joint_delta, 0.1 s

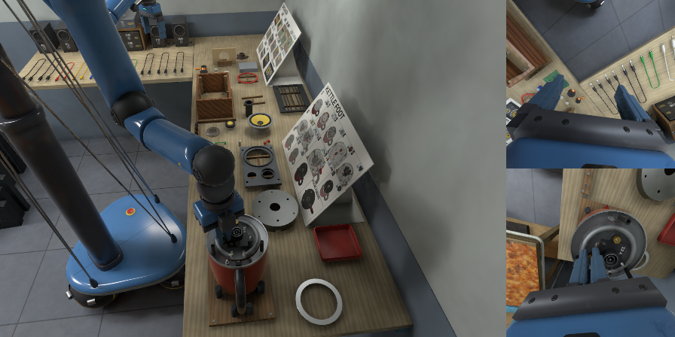R joints 90 19 84 0 -103 13, 76 -688 216, 0 0 -100, 97 -23 0, 9. L joints 12 18 97 0 -114 -3, 520 309 271, 0 0 -100, -16 99 0, 94. Torso joints 827. Base. Camera -156 -1033 841, 49 51 -70, 72 -69 0

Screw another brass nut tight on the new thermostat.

R498500499500500552515 L500500499500500500500 B500500500
